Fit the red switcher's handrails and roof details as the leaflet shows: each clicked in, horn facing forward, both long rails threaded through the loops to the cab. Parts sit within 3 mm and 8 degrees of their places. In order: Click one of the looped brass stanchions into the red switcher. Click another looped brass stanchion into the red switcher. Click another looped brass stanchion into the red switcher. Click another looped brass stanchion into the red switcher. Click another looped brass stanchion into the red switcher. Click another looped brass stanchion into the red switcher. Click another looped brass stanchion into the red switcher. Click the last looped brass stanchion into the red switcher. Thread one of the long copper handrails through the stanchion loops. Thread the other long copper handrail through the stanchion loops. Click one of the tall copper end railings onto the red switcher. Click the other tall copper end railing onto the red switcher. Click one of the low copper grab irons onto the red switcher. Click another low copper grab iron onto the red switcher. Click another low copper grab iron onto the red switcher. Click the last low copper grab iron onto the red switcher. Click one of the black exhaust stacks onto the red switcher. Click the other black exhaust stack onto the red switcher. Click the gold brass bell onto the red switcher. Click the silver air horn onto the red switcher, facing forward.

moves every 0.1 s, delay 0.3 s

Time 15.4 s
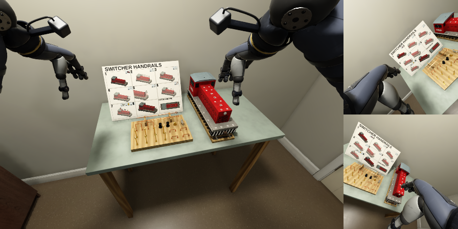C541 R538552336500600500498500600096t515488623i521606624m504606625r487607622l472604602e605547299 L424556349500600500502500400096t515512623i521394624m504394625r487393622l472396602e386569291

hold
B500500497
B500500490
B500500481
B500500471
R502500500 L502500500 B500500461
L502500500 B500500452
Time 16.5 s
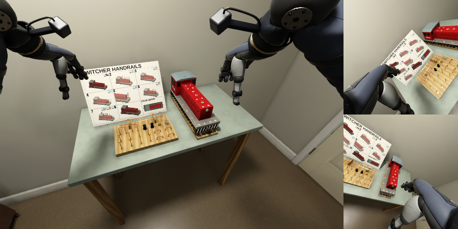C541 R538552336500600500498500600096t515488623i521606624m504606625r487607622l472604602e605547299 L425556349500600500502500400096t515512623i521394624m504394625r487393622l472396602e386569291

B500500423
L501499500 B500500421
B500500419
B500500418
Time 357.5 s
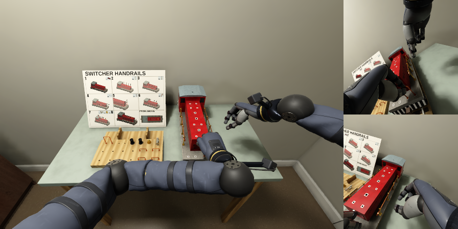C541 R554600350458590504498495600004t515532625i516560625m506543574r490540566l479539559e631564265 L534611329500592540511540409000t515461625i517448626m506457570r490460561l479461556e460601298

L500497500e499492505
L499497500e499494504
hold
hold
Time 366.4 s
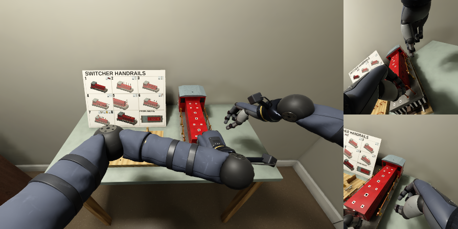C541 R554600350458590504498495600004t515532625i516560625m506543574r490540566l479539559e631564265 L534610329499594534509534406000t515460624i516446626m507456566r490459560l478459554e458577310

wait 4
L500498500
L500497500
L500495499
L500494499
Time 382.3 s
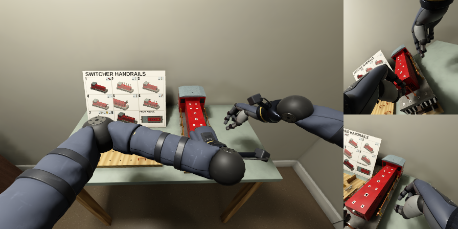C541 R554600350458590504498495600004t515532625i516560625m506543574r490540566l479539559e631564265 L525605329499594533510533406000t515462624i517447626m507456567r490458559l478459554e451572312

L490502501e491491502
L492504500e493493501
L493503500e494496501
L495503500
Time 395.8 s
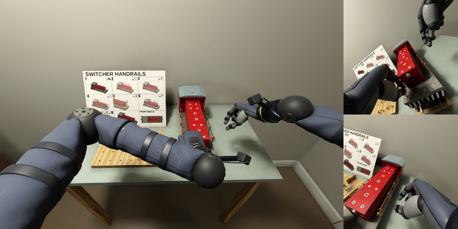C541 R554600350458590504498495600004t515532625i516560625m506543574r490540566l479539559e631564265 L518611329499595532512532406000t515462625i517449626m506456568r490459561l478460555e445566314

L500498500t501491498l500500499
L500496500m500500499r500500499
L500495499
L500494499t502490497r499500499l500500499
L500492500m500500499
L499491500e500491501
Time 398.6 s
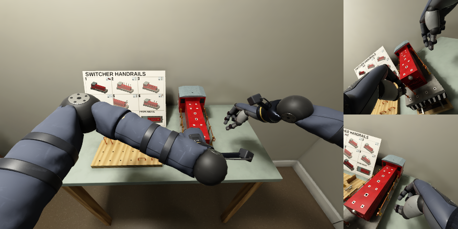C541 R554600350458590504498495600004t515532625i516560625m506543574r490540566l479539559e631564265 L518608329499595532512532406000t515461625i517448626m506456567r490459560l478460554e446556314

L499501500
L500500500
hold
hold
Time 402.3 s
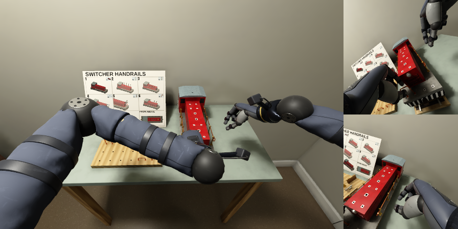C541 R554600350458590504498495600004t515532625i516560625m506543574r490540566l479539559e631564265 L518610329500596527514527405002t515466624i516440626m506456574r490460566l479461559e445558314

hold
hold
hold
hold
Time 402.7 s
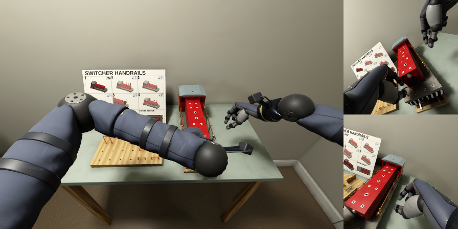C541 R554599350458590504498495600004t515532625i516560625m506543574r490540566l479539559e630564265 L518608329500597524514524404002t515466624i516440626m506456574r490460566l479461560e445555314

hold
hold
L499500501
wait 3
Lt500495500i500506500
hold
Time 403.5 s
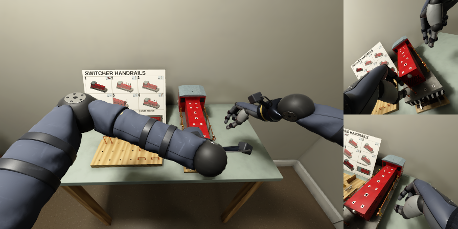C541 R554599350458591504498495600004t515532625i516560625m506543574r490540566l479539559e631564265 L518608329500597524514524404002t515466624i516440626m506456574r490460566l479461560e445555314

Lt500495500i501507500
Lt500495500i501505499
Lt500498499
Lt500493498i501507498m500500498r500500498l500500498
L500501500i501507498m500500497r500500497l500500497
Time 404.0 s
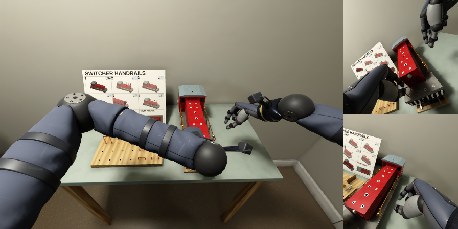C541 R554599350458590504498495600004t515532625i516560625m506543574r490540566l479539559e631564265 L518608329500597524514524404000t515461625i516447626m506456574r490460566l479461560e445555314

L500502500i501507498m500500497
L500502499t501494498i501507498m500500497r500500497l501500498
L500503499m500500497r500500497l501499498
L500503500t501494498i501506498m500500497l500499498
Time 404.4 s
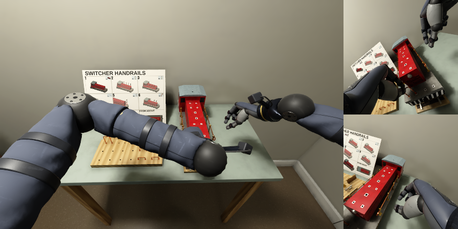C541 R554599350458590504498495600004t515532625i516560625m506543574r490540566l479539559e631564265 L518608329500597524514524404000t515458624i517450625m506456571r490460563l479461557e445555314

L500503500m500500497r500499498l500499498
L500503500r500499498
L500504500
Lr500499499
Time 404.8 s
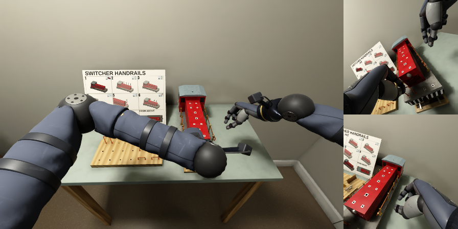C541 R554599350458591504498495600004t515532625i516560625m506543574r490540566l479539559e631564266 L518609329500597524514524404000t515458624i517450625m506456568r490459560l479460554e445556315

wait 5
L500502500
L500500500t501496499i501504499
L500499501t500499500i500501500
Lt500502500i500498501m500500501r500500501l500500501
L500501499505500500500t500508500i498490500m500500504r500501503l500500502
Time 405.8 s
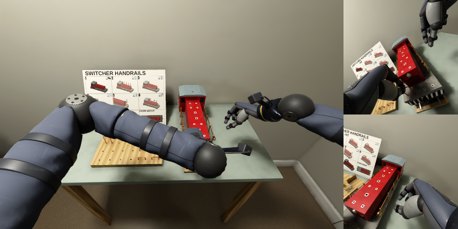C541 R554599350458591504498495600004t515532625i516560625m506543574r490540566l479539559e631564266 L518609329500597525514524404000t514458624i517450625m506456567r490458559l479459554e445556315

L500503498510500500500t500509500i498488500m500500505r500502503l500500503
L500505498512500500500t501508500i499492499m500500505r500502503l500500502e509509499
L500506499512500500500t501502500i500497500m500500502r500501503l500500502e506516499
L500507500510500500500m500500502e504517499
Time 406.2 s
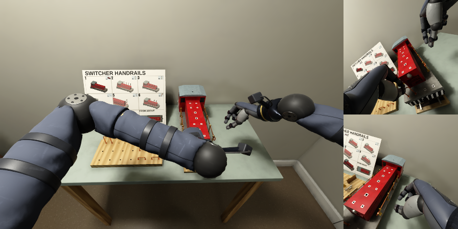C541 R554599350458591504498495600004t515532625i516560625m506543574r490540566l479539559e631564265 L518609329500596529514529405000t514462624i516445626m506456569r490459561l478459555e446556314

L500507501507500500500r500500502l500500501e503514499
L500506501l500501501e500513499
L500504501m500500501r500499501e499510499
Ll501501502e499506499
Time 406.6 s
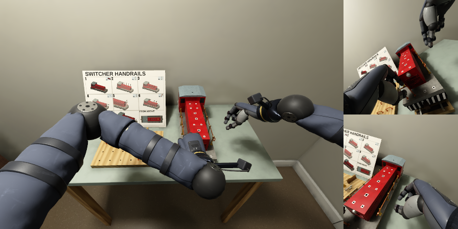C541 R554600350458590504498495600004t515532625i516560625m506543574r490540566l479539559e631564265 L518612329500590544514543411003t515467624i516440625m506456573r490460564l478459558e449563314

Ll501500501
L500500500l501500501
L500501500t500497500i500504500
Lt500496500
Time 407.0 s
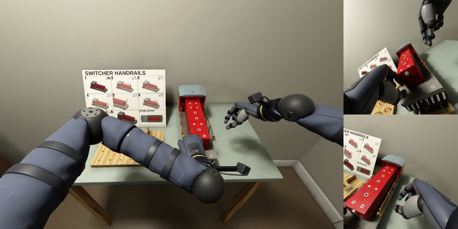C541 R554600350458590504498495600004t515532625i516560625m506543574r490540566l479539559e631564265 L518613330500589545514545412003t515466624i516440625m506456574r490460566l479461559e448566314

Li500505500
Lt500496500i501505500
Lt500496500i501505500
hold
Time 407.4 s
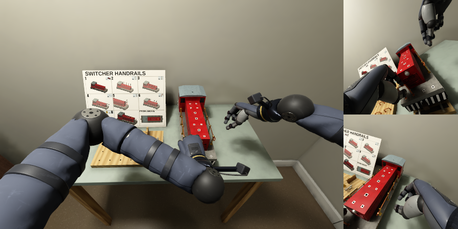C541 R554600350458590504498495600004t515532625i516560625m506543574r490540566l479539559e631564265 L518613330500589545514545412000t515463624i516443626m506456574r490460566l479461560e448566314

Lt499496500i500503499
Lt500497499i501505498m500500499
Lt500494498i501507498m500500497r500500497l500500498
L500499500i501507498e500503499
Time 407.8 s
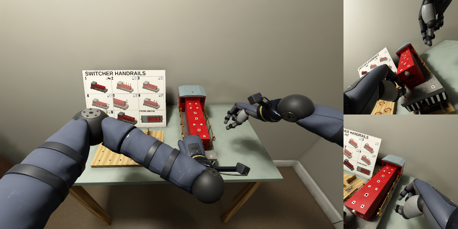C541 R554600350458590504498495600004t515532625i516560625m506543574r490540566l479539559e631564265 L518613330500589545514545412000t515460625i517448626m506456574r490460566l479461560e448566314

L500498500i501507498m500500497r500500497l500500497e499506499
Lm500500497r500500497e499505499
Lm500500497r500500497l500500498
Lt501494498i501506498m500500497l500500498
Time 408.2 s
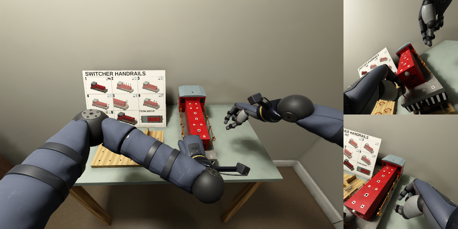C541 R554600350458590504498495600004t515532625i516560625m506543574r490540566l479539559e631564265 L518613330499589545514545412000t515459624i517449626m506456571r490460563l479460557e448567313

Lm500500497r500499498l500499498
hold
hold
Lt500495498i500505498m500500501
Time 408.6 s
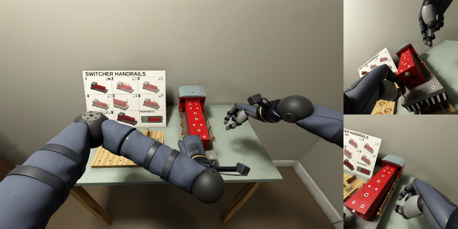C541 R554600350458590504498495600004t515532625i516560625m506543574r490540566l479539559e631564265 L518613330500589545514545412000t515460624i517450625m506456566r490459560l478459554e447568313

Lt500499499i499500499m500500504r500500502l500500502
Lt500503500i499494500m500500506r500502503l500502503
Lt500505500i499492500m500500506r500501506l500501502
Lm500500504l500500502
Ll500500502
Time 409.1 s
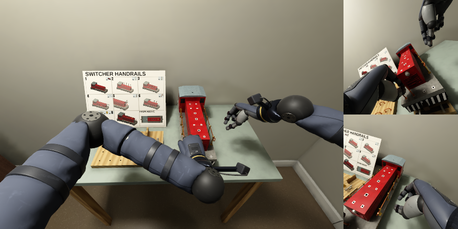C541 R554600350458590504498495600004t515532625i516560625m506543574r490540566l479539559e631564265 L518613330500589545514545412000t515460624i517448625m506456569r490459561l478459555e447568313

L499499499l501501502
L499497498l501501502
L500495498
L500495498
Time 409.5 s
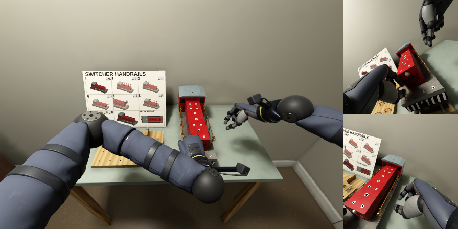C541 R554600350458590504498495600004t515532625i516560625m506543574r490540566l479539559e631564265 L518613330500589545514545412001t515465624i516442625m506456574r490460566l478461558e447568313

L500496498
hold
hold
Lt500497500i500503500
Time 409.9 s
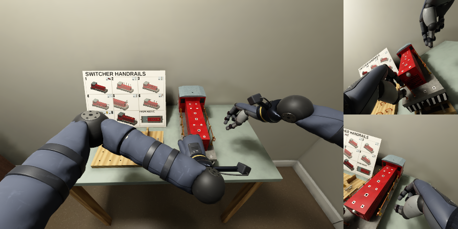C541 R554600350458590504498495600004t515532625i516560625m506543574r490540566l479539559e631564265 L518612329500589545514545412001t515465624i516442625m506456574r490460566l479461559e447568313

Lt500496500i500504500
Li500504500
Lt500496500i500505500
hold
Lt501500500i500502499
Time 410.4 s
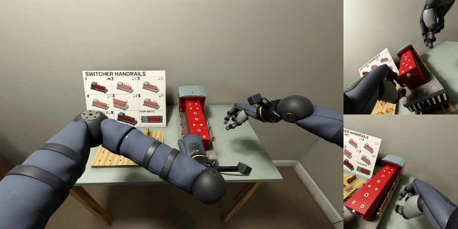C541 R554600350458590504498495600004t515532625i516560625m506543574r490540566l479539559e631564265 L518611329500589545514545412000t515462624i516445625m506456574r490460566l479461560e447568313

Lt501496498i501506497m500500499r500500499l500499499
Lt501495498m500500497r500500497l500500497
Lt501494498i501505499
Lm500500497r500500497l500500497
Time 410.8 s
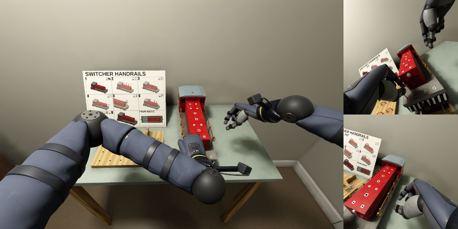C541 R554600350458590504498495600004t515532625i516560625m506543574r490540566l479539559e631564265 L518611329500589545514545412000t515461624i516447625m506456574r490460566l479461559e447568313

Lt500495499m500500497r500500497
Lm500500497l500499498
Lm500500497r500499498
L500499500
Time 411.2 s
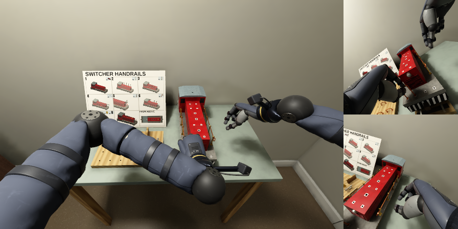C541 R554600350458590504498495600004t515532625i516560625m506543574r490540566l479539559e631564265 L518611329500589545514545412000t515460624i517447626m506456570r490460562l479461556e447568313

L500497500
L500494500m500500499r499499499l500499499
L500492500
L500490500
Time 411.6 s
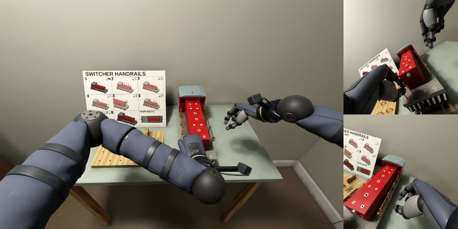C541 R554600350458590504498495600004t515532625i516560625m506543574r490540566l479539559e631564265 L518611329500589545514545412000t515460624i517447626m506456567r490459560l479460554e448567313

L500489499e502489501
L500488499e502484502
L500487500e502484501
L500488500500500501500e500488501
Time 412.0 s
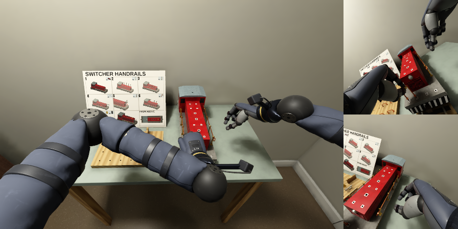C541 R554600350458590504498495600004t515532625i516560625m506543574r490540566l479539559e631564265 L518608329500589545514545412000t515460624i517447626m506456566r490458559l478459554e448565314

L499490500e502490500
L500495499
L500498500
L500504500
